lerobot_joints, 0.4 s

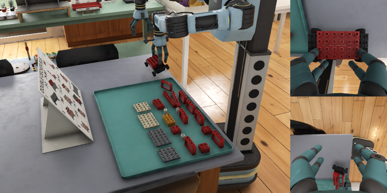R joints 65 61 -60 107 -99 101 30, 459 -282 920, 0 0 -100, -98 -21 0, 80, tips 19 -48 131, 19 48 131, -19 48 131, -19 -48 131. L joints 86 8 -100 96 -94 80 11, 380 -53 843, -2 0 -100, 22 -98 -1, 84, tips 19 49 131, 19 -52 130, -19 -34 131, -19 34 131. Torso joints 653. Base. Camera 574 1417 1510, -6 -85 -52, -100 9 -3
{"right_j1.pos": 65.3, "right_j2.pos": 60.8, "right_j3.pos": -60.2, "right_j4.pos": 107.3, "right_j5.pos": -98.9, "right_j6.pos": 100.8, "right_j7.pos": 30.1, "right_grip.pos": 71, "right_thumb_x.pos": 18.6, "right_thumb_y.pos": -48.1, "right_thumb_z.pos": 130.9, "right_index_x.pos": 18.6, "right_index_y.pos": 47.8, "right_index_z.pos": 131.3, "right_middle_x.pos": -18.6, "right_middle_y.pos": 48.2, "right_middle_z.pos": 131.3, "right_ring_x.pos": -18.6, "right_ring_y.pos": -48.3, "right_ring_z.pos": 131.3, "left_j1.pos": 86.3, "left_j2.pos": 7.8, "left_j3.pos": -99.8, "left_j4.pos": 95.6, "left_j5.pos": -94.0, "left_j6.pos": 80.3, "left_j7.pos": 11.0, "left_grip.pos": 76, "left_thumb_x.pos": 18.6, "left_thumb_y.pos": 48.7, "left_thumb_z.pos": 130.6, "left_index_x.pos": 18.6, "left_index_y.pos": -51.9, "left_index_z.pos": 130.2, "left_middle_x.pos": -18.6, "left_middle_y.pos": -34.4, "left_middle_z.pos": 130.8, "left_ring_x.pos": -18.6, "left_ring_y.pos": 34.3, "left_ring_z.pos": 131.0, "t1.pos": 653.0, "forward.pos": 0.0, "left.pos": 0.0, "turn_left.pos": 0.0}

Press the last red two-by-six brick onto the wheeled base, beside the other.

{"right_j1.pos": 65.3, "right_j2.pos": 60.8, "right_j3.pos": -60.2, "right_j4.pos": 107.1, "right_j5.pos": -98.9, "right_j6.pos": 100.8, "right_j7.pos": 30.0, "right_grip.pos": 72, "right_thumb_x.pos": 18.6, "right_thumb_y.pos": -48.1, "right_thumb_z.pos": 130.9, "right_index_x.pos": 18.6, "right_index_y.pos": 48.6, "right_index_z.pos": 131.2, "right_middle_x.pos": -18.6, "right_middle_y.pos": 48.7, "right_middle_z.pos": 131.2, "right_ring_x.pos": -18.6, "right_ring_y.pos": -49.2, "right_ring_z.pos": 131.2, "left_j1.pos": 83.6, "left_j2.pos": 7.2, "left_j3.pos": -102.3, "left_j4.pos": 94.1, "left_j5.pos": -96.9, "left_j6.pos": 77.4, "left_j7.pos": 10.9, "left_grip.pos": 62, "left_thumb_x.pos": 18.6, "left_thumb_y.pos": 42.5, "left_thumb_z.pos": 130.9, "left_index_x.pos": 18.6, "left_index_y.pos": -41.8, "left_index_z.pos": 131.2, "left_middle_x.pos": -18.6, "left_middle_y.pos": -34.3, "left_middle_z.pos": 130.9, "left_ring_x.pos": -18.6, "left_ring_y.pos": 34.2, "left_ring_z.pos": 131.0, "t1.pos": 653.0, "forward.pos": -0.1, "left.pos": 0.1, "turn_left.pos": 0.0}
